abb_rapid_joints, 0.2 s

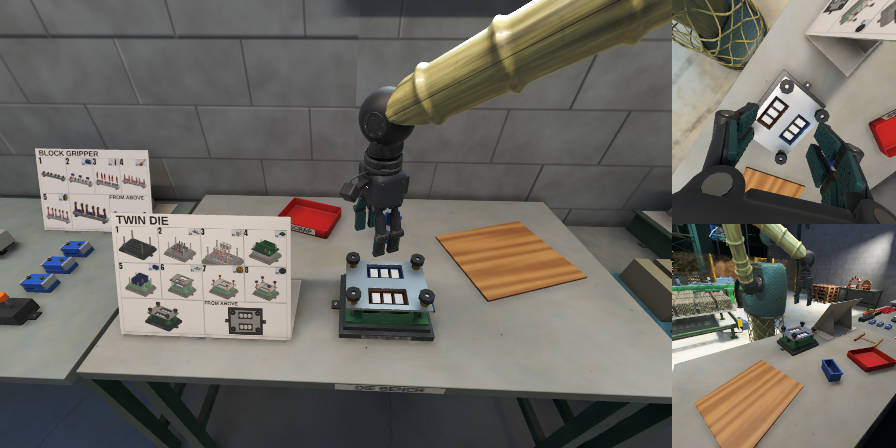R joints 152 23 37 121 -42 -56 125, 583 -87 283, -1 -1 -100, 94 33 -1, 73. Torso joints 638. Base. Camera 137 -1 659, 79 -1 -62, -1 -100 0
MoveAbsJ [152.0,23.2,36.6,120.9,-42.5,-56.4,124.9], vmax, fine, tool0;
g_MoveTo 73.3;
Set_torso [637.9];
Set_base [0.0,0.0,0.0];

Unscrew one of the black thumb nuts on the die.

MoveAbsJ [151.2,17.6,33.8,122.1,-40.1,-49.4,138.9], vmax, fine, tool0;
g_MoveTo 73.5;
Set_torso [636.7];
Set_base [0.2,0.0,0.0];
